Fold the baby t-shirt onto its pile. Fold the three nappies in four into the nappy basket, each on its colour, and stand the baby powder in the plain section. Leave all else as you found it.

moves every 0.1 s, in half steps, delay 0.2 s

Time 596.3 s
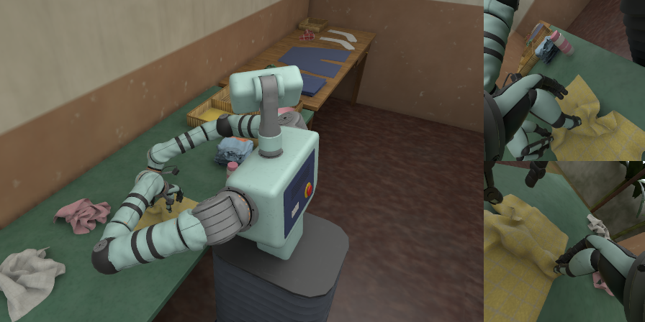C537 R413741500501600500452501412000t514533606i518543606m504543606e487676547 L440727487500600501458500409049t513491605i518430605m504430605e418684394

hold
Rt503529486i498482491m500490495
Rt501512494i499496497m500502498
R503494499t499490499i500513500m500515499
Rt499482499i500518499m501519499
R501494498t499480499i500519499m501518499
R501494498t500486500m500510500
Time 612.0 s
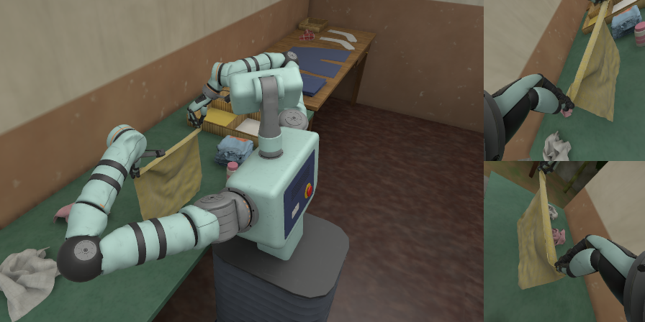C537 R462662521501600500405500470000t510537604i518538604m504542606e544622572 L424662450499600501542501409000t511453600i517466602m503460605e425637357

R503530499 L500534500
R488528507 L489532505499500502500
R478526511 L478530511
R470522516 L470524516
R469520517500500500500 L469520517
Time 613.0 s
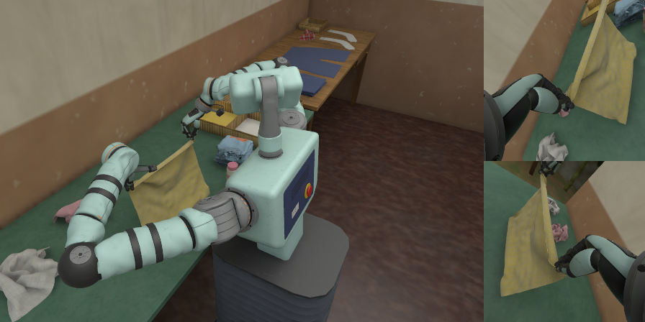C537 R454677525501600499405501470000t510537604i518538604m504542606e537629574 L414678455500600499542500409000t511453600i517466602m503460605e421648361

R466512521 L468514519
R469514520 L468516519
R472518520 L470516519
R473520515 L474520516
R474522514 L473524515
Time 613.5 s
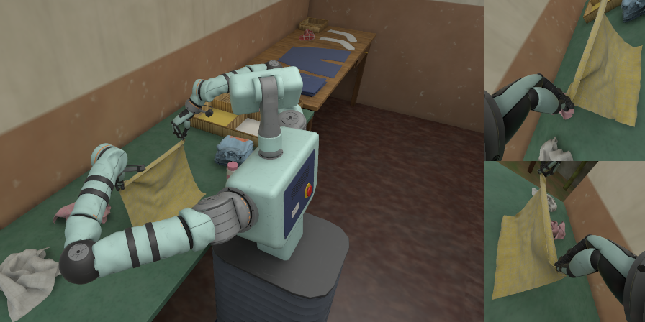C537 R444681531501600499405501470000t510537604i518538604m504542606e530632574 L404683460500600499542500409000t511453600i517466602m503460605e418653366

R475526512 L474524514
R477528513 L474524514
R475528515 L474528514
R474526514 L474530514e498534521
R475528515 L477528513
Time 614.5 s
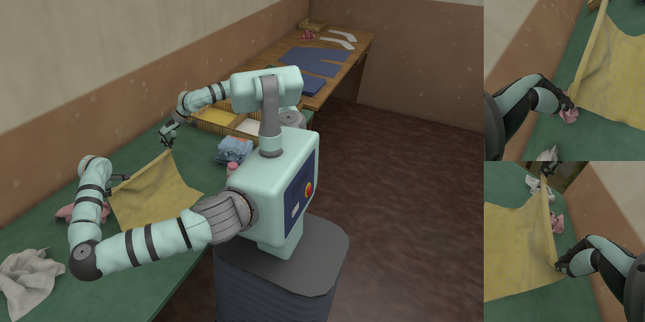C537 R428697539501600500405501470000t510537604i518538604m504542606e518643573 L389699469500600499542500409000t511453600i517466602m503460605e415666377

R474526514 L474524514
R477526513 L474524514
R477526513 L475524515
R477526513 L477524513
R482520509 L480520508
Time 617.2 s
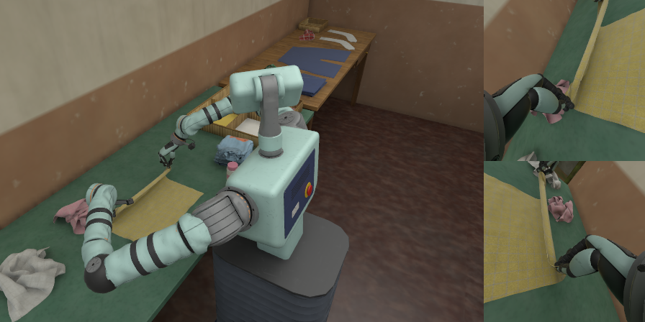C537 R426725541501600500405501470000t510537604i518538604m504542606e513657571 L388726471499600501543501410000t511453600i517466602m503460605e419681379

R529516486 L533514484
R530516484 L533514484
R531516483 L533514484
R533516484 L533514484
R532514485 L533514484
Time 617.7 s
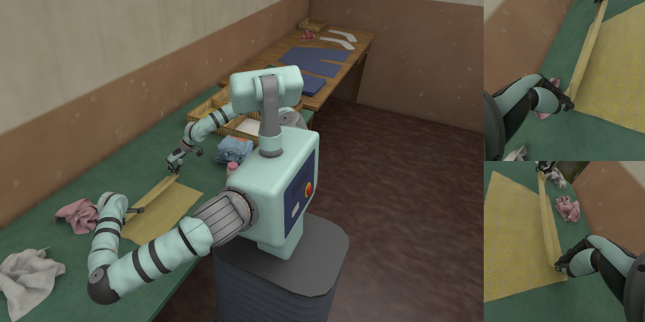C537 R434730537501600500405501470000t510537604i518538604m504542606e518660573 L396731467499600501543501410000t511453600i517466602m503460605e422684373

R532514485 L532514485
R533514484 L532514485
R535514485 L536514483
R535514485 L538512480
R537514482 L538514480
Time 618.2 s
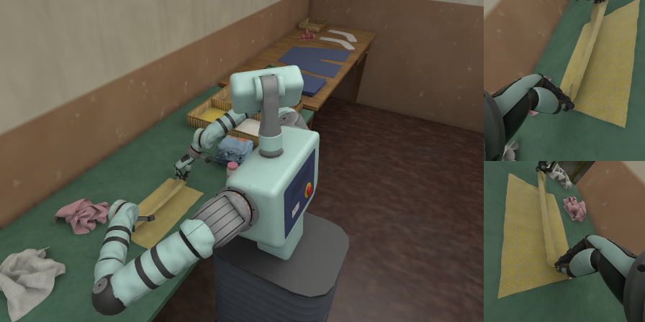C537 R442735533501600500405500470000t510537604i518538604m504542606e523663574 L405736463499600501543501410000t511453600i517466602m503460605e426687368

R536516479 L538514480
R531518483 L533516484
R525520488 L526518486
R518526491 L518522491
R512530493 L512526493
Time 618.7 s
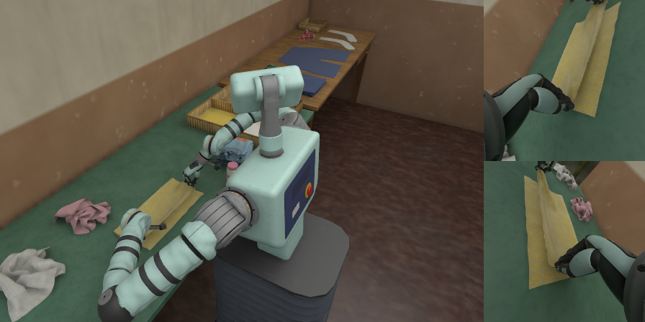C537 R451740529501600500405501470000t510537604i518538604m504542606e529667575 L415740458499600501543501410000t511453600i517466602m503460605e430690363

R507524497 L508524496
R504518498 L504518498
hold
R503500499
hold
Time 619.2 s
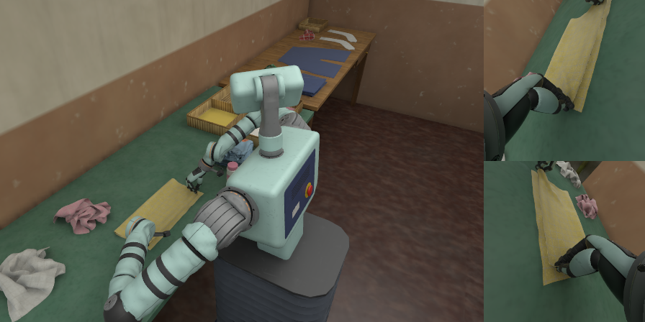C537 R453747528501600500405501470000t510537604i518538604m504542606e530673574 L417747457500600501543501410000t511453600i517466602m503460605e433693361

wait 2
R503496499t506526486m501488493 Li498512493
R503494499t505516492i499493497m500495496e496492502 L500494500t503495497i500502499m500500498
R503492499t503495500i501509501m500509499 L502492501500502500500t502519504i501482504m500487501
R503492499t503483501i501520502m501518499 Lt500536505i502466504m499475501
R503492499t503477501i500522501m501517499 L503494499t501537505i500467503m500472502
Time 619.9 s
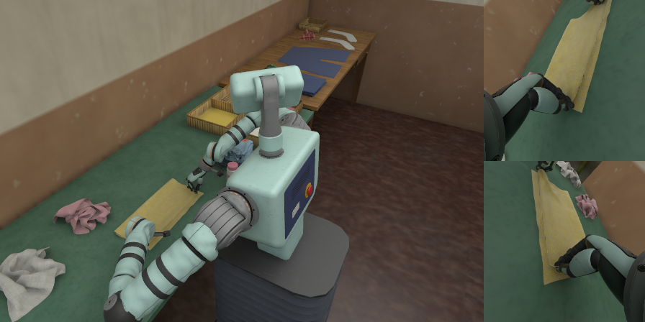C537 R454747528501600500405501470000t510537603i518539604m503542606e530672574 L417746457500600501543501410000t512453600i518464603m503459605e433693362

Rt502477500i498519499m501513499 L503494499t502543505i499464501m500478501
Rt500489500i499510499m500507500 L503494499t502522500i498484498m501489499
R501496498t500497500i499504499 Lt500507500i499496499
R501496498499502502500t499502500
Rt500502500i500499500 L501498498t500498500i500502501
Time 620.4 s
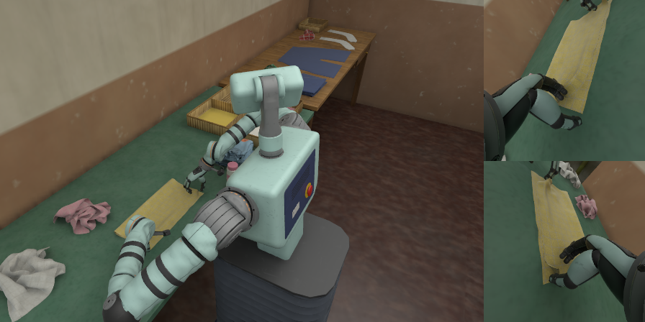C537 R454746528501600500405501470035t513514604i517563605m504561605e530671574 L417745457500600501542501409051t513493604i517428604m503431606e433693362

R503498499500500500500
Lt500499500
hold
R501494498 L501494498
R499482497500498500500 L501484498498500499500
R498468499500496500500 L501470498
R497456498502496501500 L499460497
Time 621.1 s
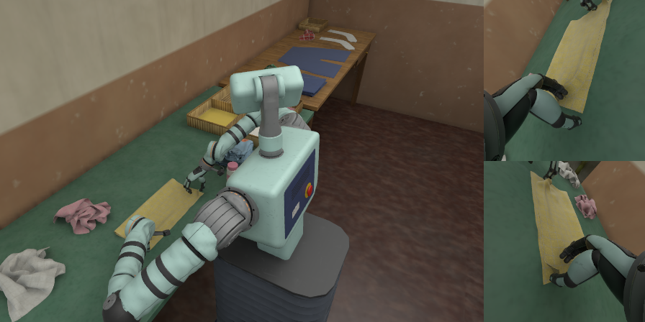C537 R454746528501600499404500470034t513516604i517562605m504562605e531671575 L417745457500600501542501409049t513491605i517430606m503430605e433693362

R495452497502494501500 L501456498499498502500
R487460494500486500500 L505460506500492500500
R480468491498480499500 L508466513500486500500
R465472488500478500500 L517474521500482500500
R454474483500478500500 L523478530500480500500
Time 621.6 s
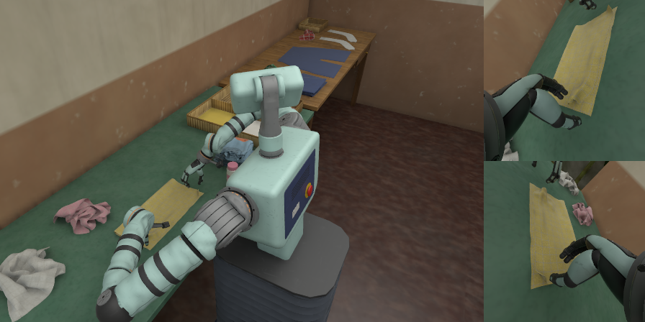C537 R452736527500600500407500464033t513516604i517562605m504562605e529664576 L417736457500600500545500411049t513491605i517430606m503430605e430688362

R446476480500478500500 L529480539500480500500
R443478478500478500500 L532484546500482500500
R444484476500478500500 L531486548500482500500
R446490476500478500500 L531490548500480500500
R450494478502478501500 L528494544501480503500
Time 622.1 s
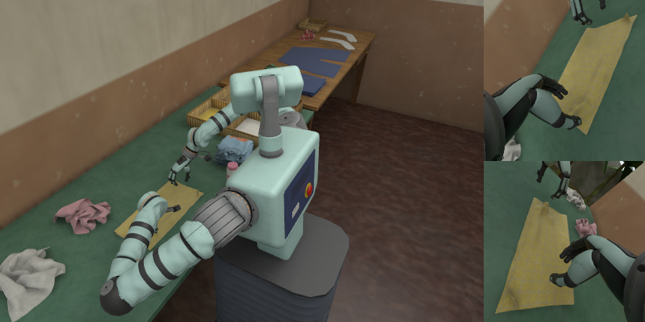C537 R439730523501600500417501445033t513516604i517562605m504562605e515658572 L423731466500600500560500420049t513491605i517430606m503430605e428694373

R453496480501478503500 L527496538502482504500
R452498482499478502500 L526500537502482504500
R452502482500478500500 L525502539501482503500
R450506481502478501500 L523504537502482501500
R451508479501480503500 L525506539503482502500
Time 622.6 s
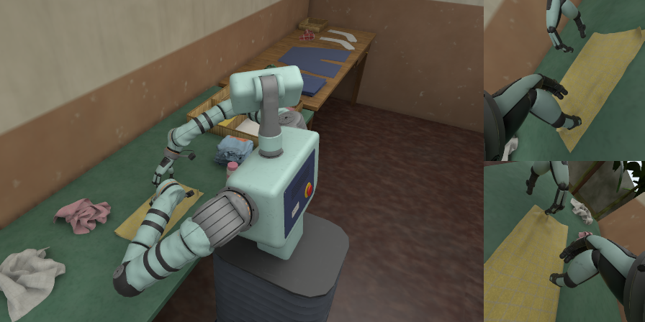C537 R424729517501600500430501428033t513516604i517562605m504562605e502662564 L430730478499600501574501432049t513491605i517430606m503430605e429703391

R454512478501480503500 L524508536502482504500
R456514480502480501500 L524508536502482504500
R465512484502484501500 L519508530502486504500
R477508487500488500500 L514506519502492501500
R490504493 L507502507502496501500
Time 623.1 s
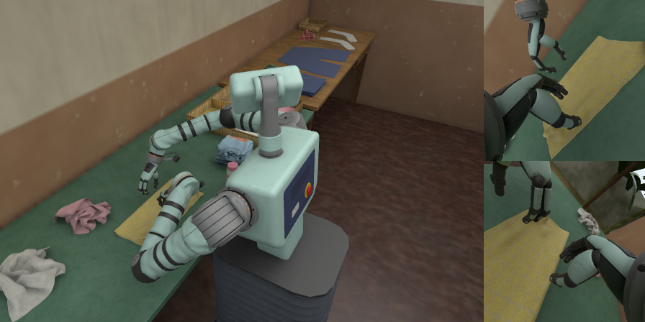C537 R410732512501600500446500416033t513516604i517562605m504562605e489670551 L435733489496600502584504446049t513491605i517430606m503430605e437710406

hold
hold
hold
R501504498 L502504501
R502514497502500501500 L501512503
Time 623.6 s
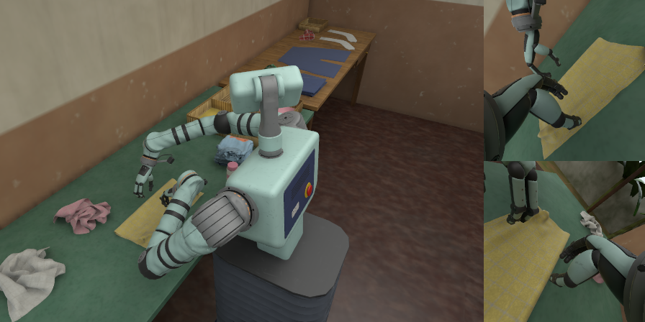C537 R407734510501600500451500413033t513516604i517562605m504562605e485672546 L437734492495600502586505450049t513491605i517430606m503430605e439712409

R502520497 L501520503e491494499
R501524496 L501526503e491494499
R501526496 L499528502e495496497
R501526496 L501528498e498498496
R502526494 L503526499
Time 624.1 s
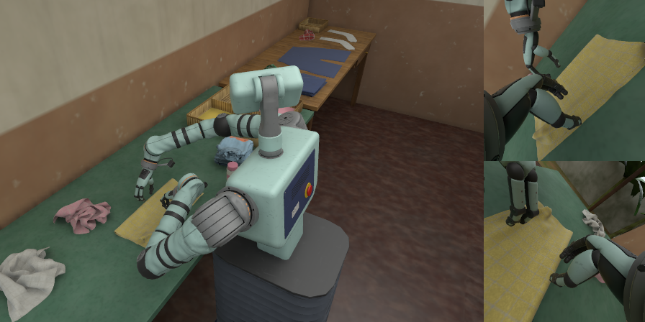C537 R407739510501600500451501413033t513516604i517562605m504562605e485675545 L437739493495600502586505450049t513491605i517430606m503430605e438711409

R502526497502498501500 L502526501
R502520497 L502520501
R504514498 L502512501
L503504499
R501498498
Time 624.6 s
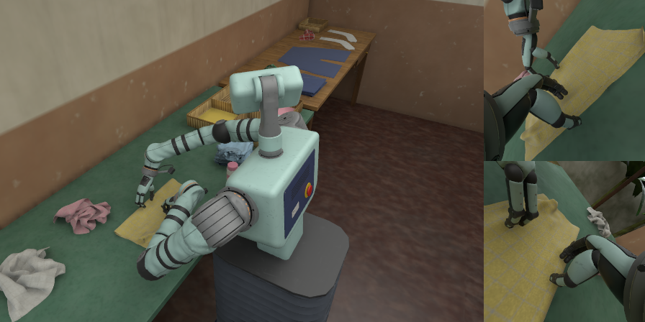C537 R407747509500600501452501412033t513516604i517562605m504562605e484680541 L436747493495600502586505450049t513491605i517430606m503430605e439711408

L501498498
hold
hold
hold
R503498499
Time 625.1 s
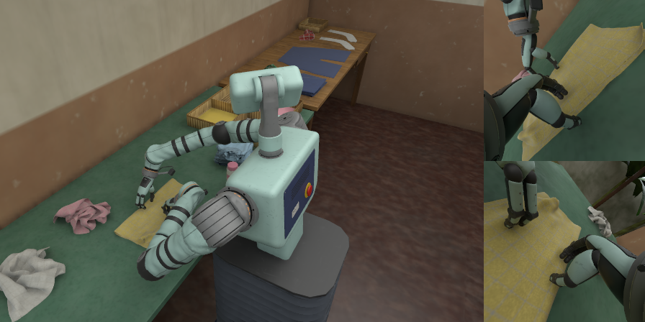C537 R407748509500600501452501412033t513516604i517562605m504562605e484681540 L436748493495600502586505450049t513491605i517430606m503430605e439712408

R503500499 L503500499
R503502499 L501502498
R504502498 L501502498
R504502498 L501504498
R503504499 L503504499
R501504498 L503504499
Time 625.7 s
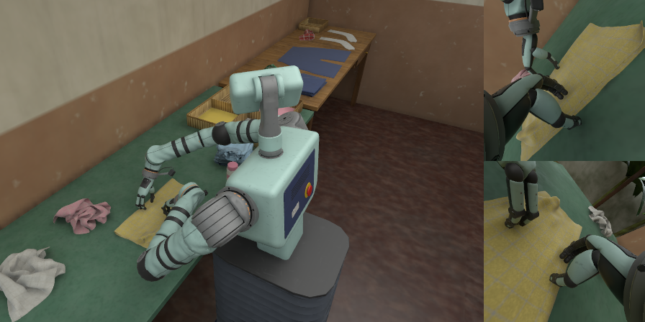C537 R407749509500600501452501412033t513516604i517562605m504562605e484681540 L436749493495600502586505450049t513491605i517430606m503430605e439712408

R503506499
R502504501500500500500i500501501
Lt501501500
Rt500501501m500501501
hold
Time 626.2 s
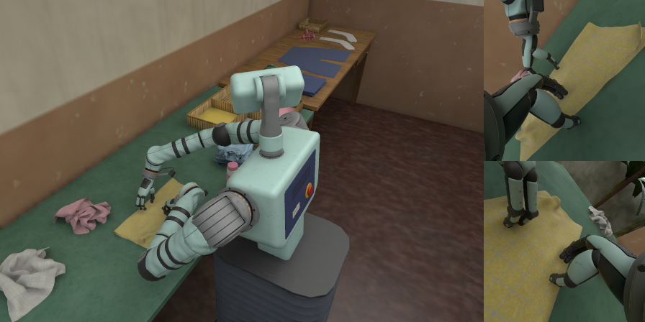C537 R407749509500600501452501412033t513516604i517562605m504562605e484682539 L437749493496600502586505450048t512490604i517430606m503430605e439712408

hold
R503506499t499501500i501502500 Lt502501500
Rm500501500
Rt499505500i500497500m500497500 Lt501497500i500503500m500503500
R503504499t500506500i500495500m500495500 Lt501495500i500505500m500505500
Lm500505500
Rt500507500i500495500m500495500 L498504499i500505500m500505500
Rt500507499i500495500m500495500 Lt501495500i500505500m500505500
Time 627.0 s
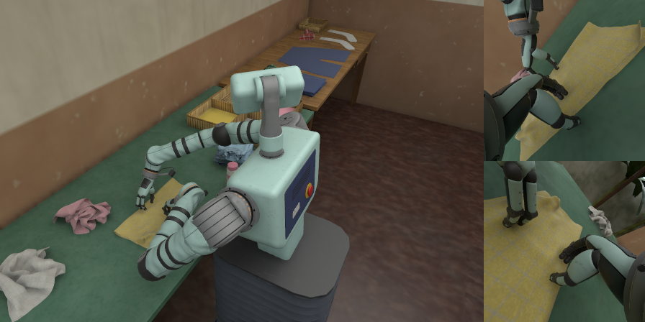C537 R407749509500600501452501412030t512518605i518560605m504560605e484682539 L437749493496600502586505450046t512490604i517432606m503432605e439712408

R502502501i500495500m500495500 Li500506500m500505500
Rt500507499i500494500m500495500 Lt501499500i500506500m500505500
R503504499i500494500m500495500 Li500506500m500505500
R503504499t500504500i500494500m500495500 L500502500i500506500m500505500
Rt500504500i500494500m500495500 Li500506500m500505500
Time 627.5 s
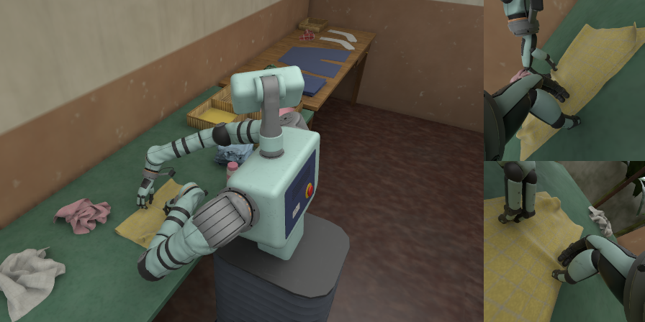C537 R407749509500600501452501412016t512525604i518554606m504553605e484682539 L437749493496600502586505450038t512490604i517440606m504440605e439712408

Rt500504500i500493500m500494500 Li500506500m500505500
Rt500504500i500493500m500494500 Li500506500m500505500
Rt500504500i500498499m500494500 Li500506500m500505500
Rt500505500m500494500 Li500507500m500505500
Rt500505500m500494500 Li500508499m500505500
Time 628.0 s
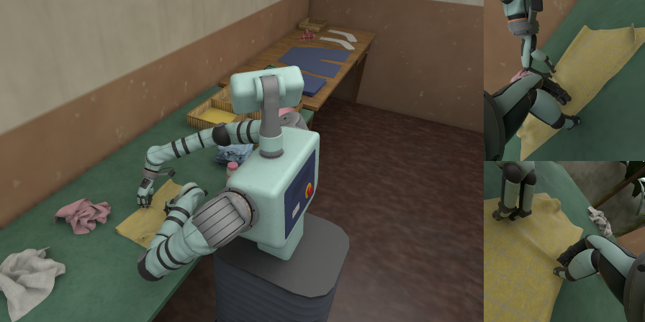C537 R406749508500600500452500412004t513530604i518547607m504545606e484682539 L437749493496600502586505450031t512491604i517448606m504447605e439712408

R503504502t500506499m500497499 Li500508499m500505500
Ri500495499 Li500503499m500505500
Rt501510497i499492498m500496498 Lm500506500
R503504502t501512495i499490497m500495497 Lm500506499
Rt501512496 Lm500506500
